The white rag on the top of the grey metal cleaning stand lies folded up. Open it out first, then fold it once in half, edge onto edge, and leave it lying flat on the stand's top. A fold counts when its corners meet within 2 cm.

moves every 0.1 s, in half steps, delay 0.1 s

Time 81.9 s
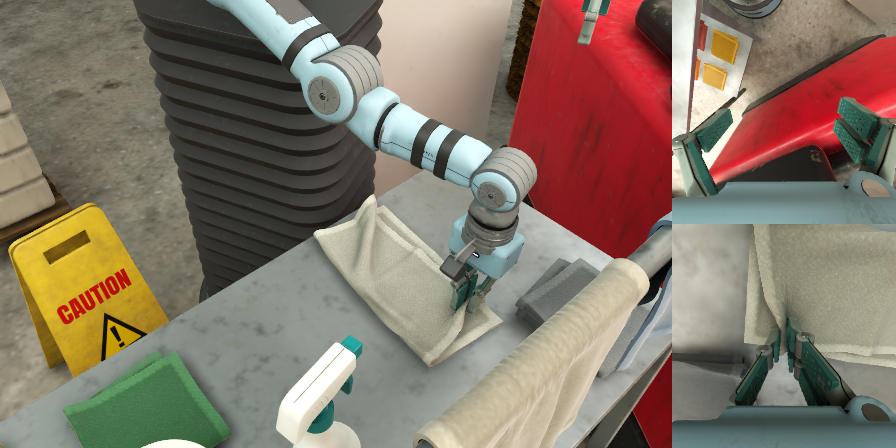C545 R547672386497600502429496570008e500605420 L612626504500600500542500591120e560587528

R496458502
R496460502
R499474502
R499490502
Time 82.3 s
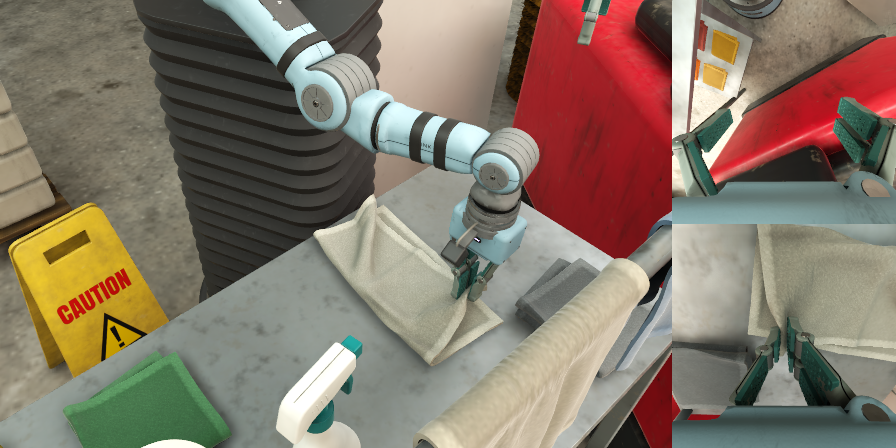C545 R547664387498600502429497570008e499607420 L612626504500600500542500591120e560587528

hold
hold
hold
hold
R493480489498506499500
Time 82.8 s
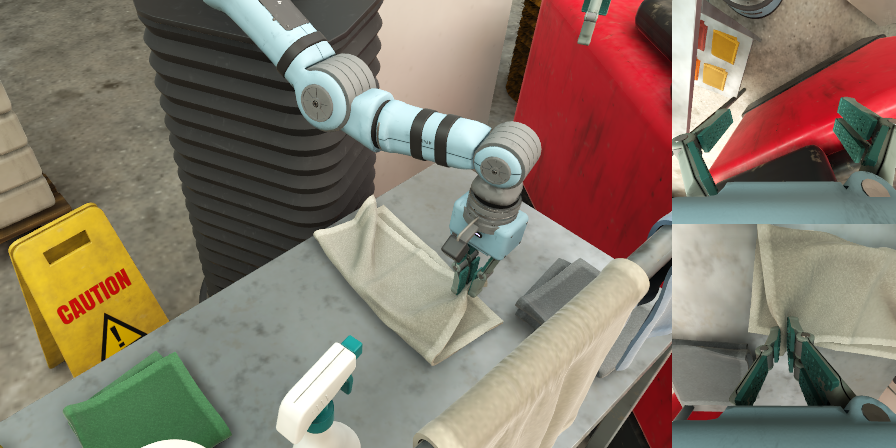C545 R546664387497600502429497570008e499607420 L612626504500600500542500591120e560587528

R485462480497512495500
R480456474497514495500
R479462472495516496500
R487484474497518497500
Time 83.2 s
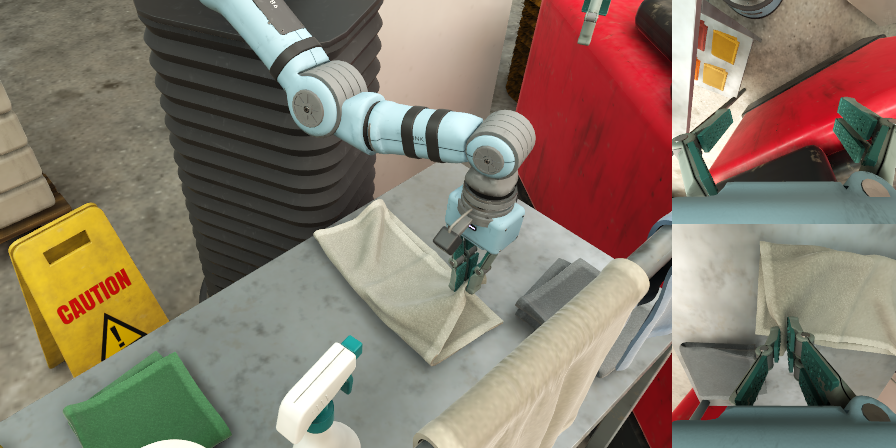C545 R544657383500600500434500575007e495608417 L612626504500600500542500591120e560587528

R498510480495518496500 L500500500
R512532492495512496500
R517542501497506497500
R513530503
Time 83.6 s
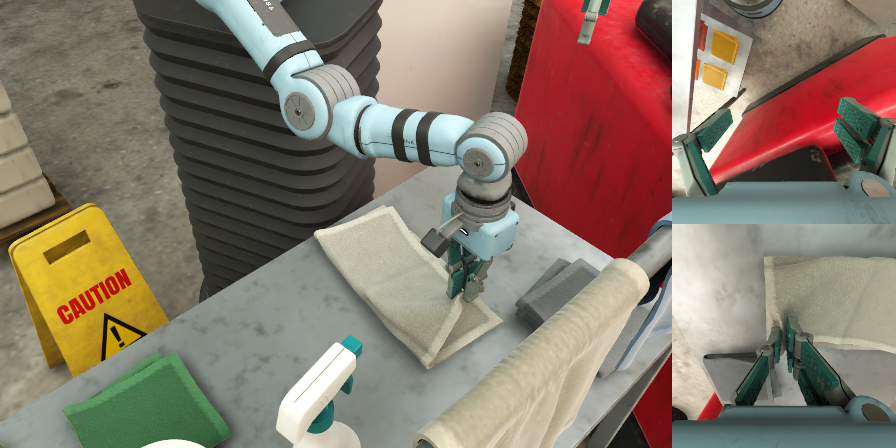C545 R544660379503600497443504582006e495608417 L612626503500600500542500591120e560587528

R506512502498502499500
hold
R500498500498500499490
hold
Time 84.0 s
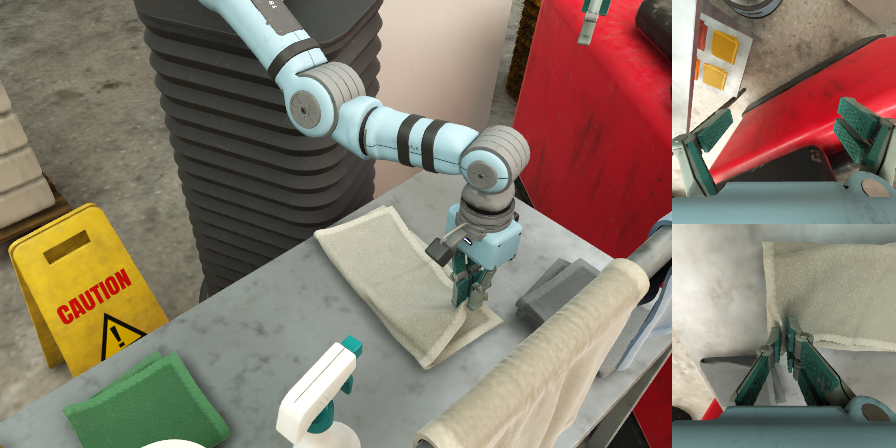C545 R545662380503600496444505582005e495608418 L612626503500600500542500591120e560587528

hold
hold
R504516501497500497500
R510532500494500495500
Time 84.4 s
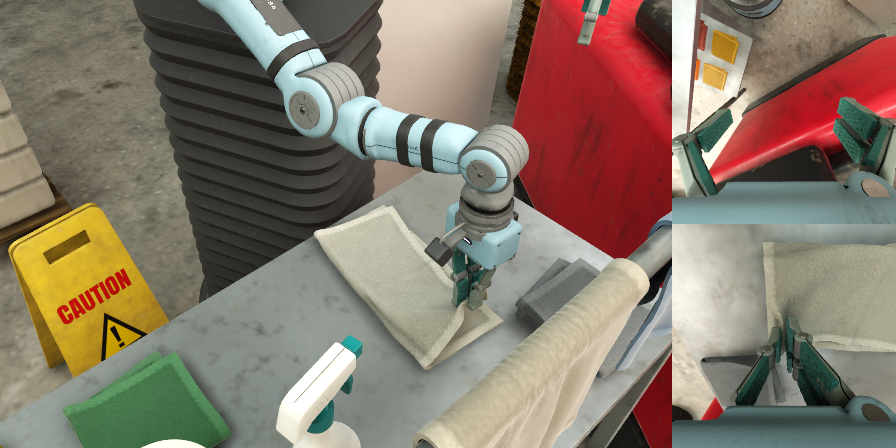C545 R545662380504600496444506582005e495609418 L612626503500600500542500591120e560587527

R513538500492502494500
R513534500491502492500
R507522501
R503510500497500497521
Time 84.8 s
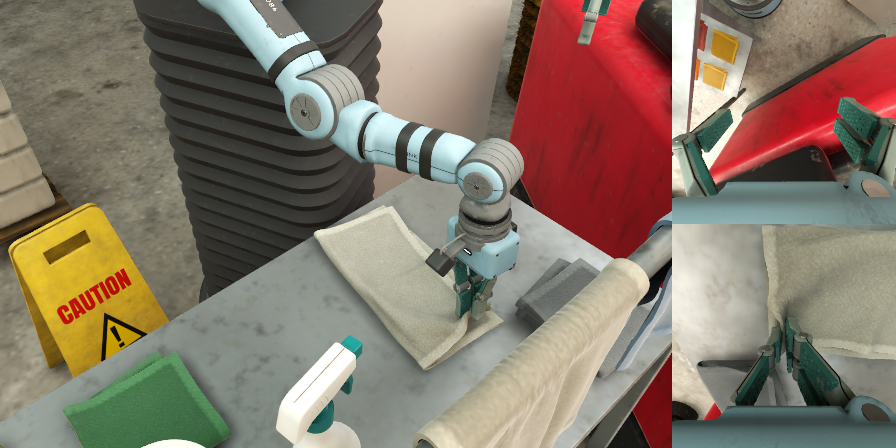C545 R548670380507599491445512583004e495611420 L612626503500600500542500591120e560587528

R504500495
R506494489498500499528
R506464487
R502434488500500497511
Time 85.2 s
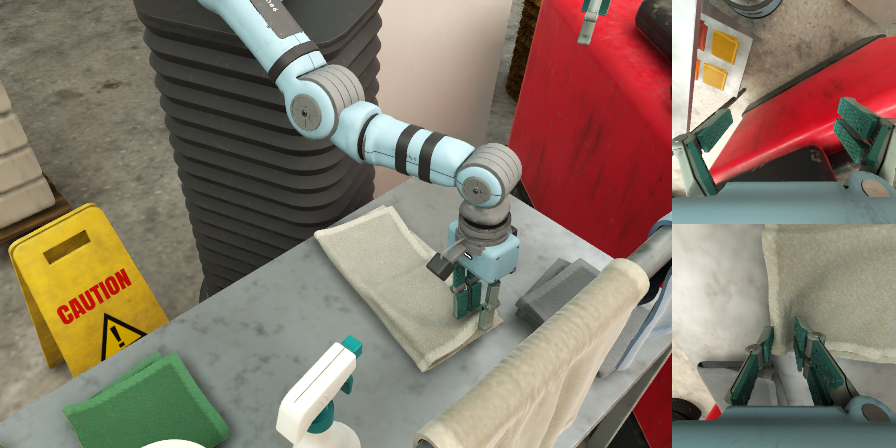C545 R549668378508599490445513582036e496610420 L612626503500600500542500591120e560587528

R478420495501500493500
R448426504502500491509
R426434509503500490500
R419440511503500490508
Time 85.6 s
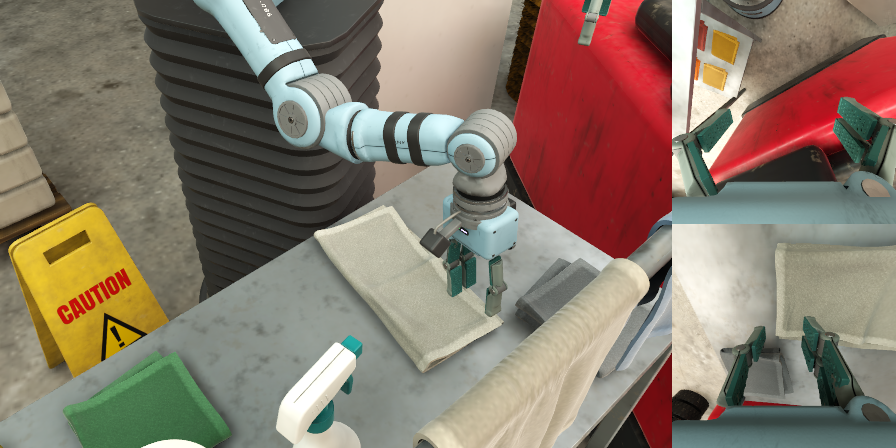C545 R543654378513599489446516582052e485615415 L612626504500600500542500591120e560587528

R415442513503498490500
R422448514503498493500
R447466511
hold
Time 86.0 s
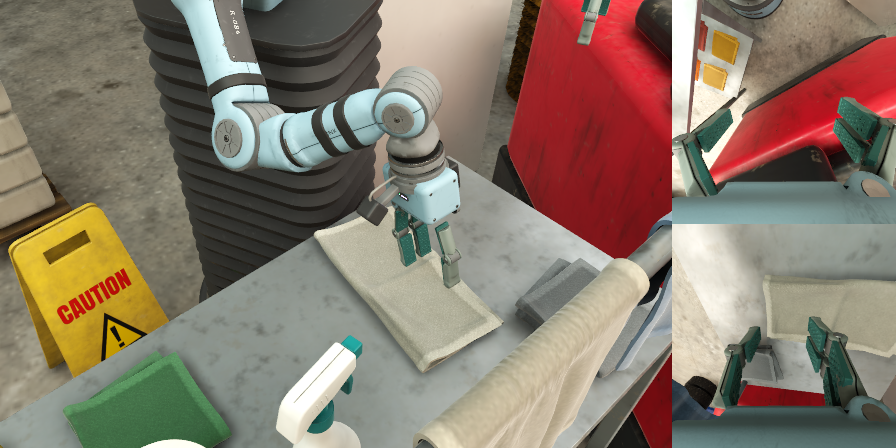C545 R526642381522597489447521582060e466616408 L612626503500600500542500591120e560587528

hold
hold
hold
hold
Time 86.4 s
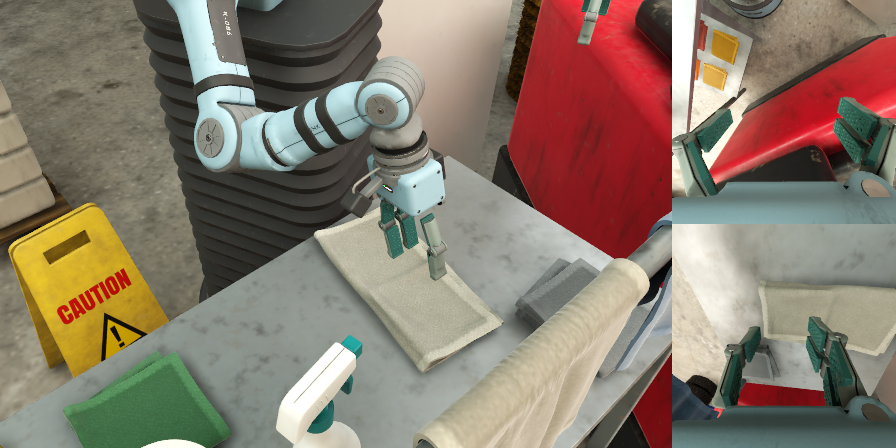C545 R526642381521597491446519582060e466616407 L612626504500600500542500591120e560587528

hold
hold
hold
hold
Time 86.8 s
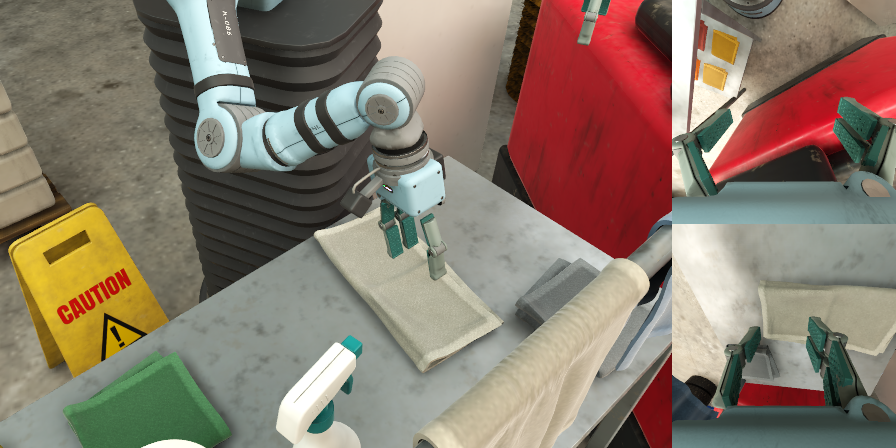C545 R525642381520597491446519582060e466616407 L612626503500600500542500591120e560587528

hold
hold
hold
hold
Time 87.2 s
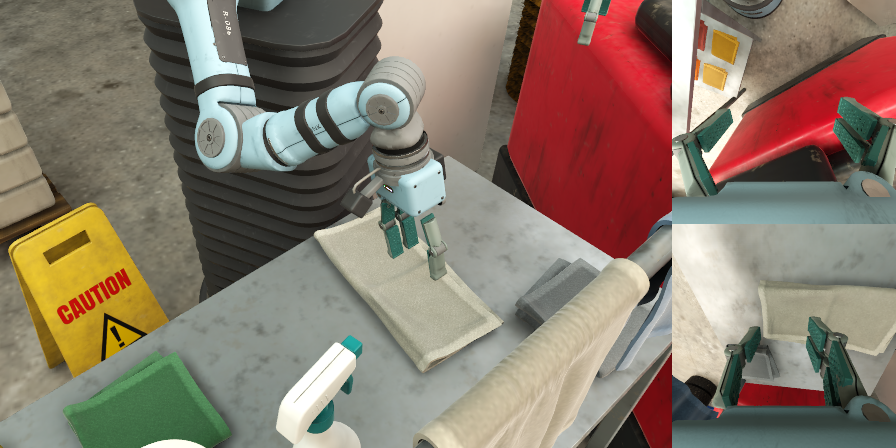C545 R526642381520597491446519582060e466616407 L612626503500600500542500591120e560587528

hold
hold
hold
hold
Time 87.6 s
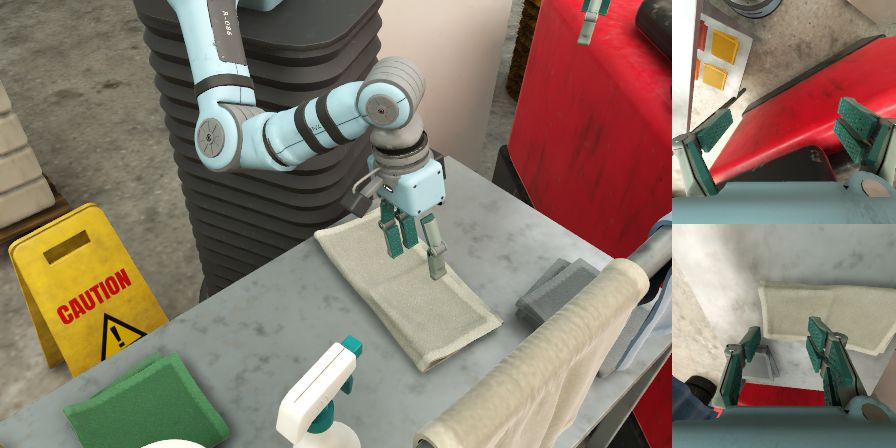C545 R525642381520597491446519582060e466616407 L612626503500600500542500591120e560587528

done
